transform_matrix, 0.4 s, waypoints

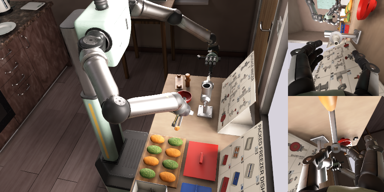R 455 -138 132, -2 63 -78, -97 16 15, 18, tips 0 -19 144, 23 80 145, 0 17 145, -23 80 145. L 566 213 146, -3 -100 -1, 1 1 -100, 80, tips 0 54 145, 23 -44 147, 0 -44 147, -23 -44 147. Base. Camera 613 -1111 1154, -26 69 -67, 96 25 -11
right matrix: -0.223 -0.975 -0.015 0.455 -0.760 0.164 0.628 -0.138 -0.610 0.152 -0.778 0.132; gripper: 0.018; thumb: 0.000 -0.019 0.144; index: 0.023 0.080 0.145; middle: 0.000 0.017 0.145; ring: -0.023 0.080 0.145
left matrix: -0.999 0.013 -0.031 0.566 0.031 0.007 -0.999 0.213 -0.013 -1.000 -0.008 0.146; gripper: 0.080; thumb: 0.000 0.054 0.145; index: 0.023 -0.044 0.147; middle: 0.000 -0.044 0.147; ring: -0.023 -0.044 0.147
base: 0.000 0.000 0.000

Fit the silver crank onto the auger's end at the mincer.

right matrix: -0.218 -0.976 -0.015 0.518 -0.390 0.073 0.918 -0.153 -0.894 0.206 -0.397 0.149; gripper: 0.003; thumb: 0.000 0.010 0.127; middle: 0.000 -0.026 0.117
left matrix: -0.999 0.015 -0.036 0.567 0.036 0.008 -0.999 0.213 -0.014 -1.000 -0.009 0.146; gripper: 0.049; thumb: 0.000 0.039 0.145; index: 0.023 -0.025 0.147; middle: 0.000 -0.025 0.147; ring: -0.023 -0.025 0.147
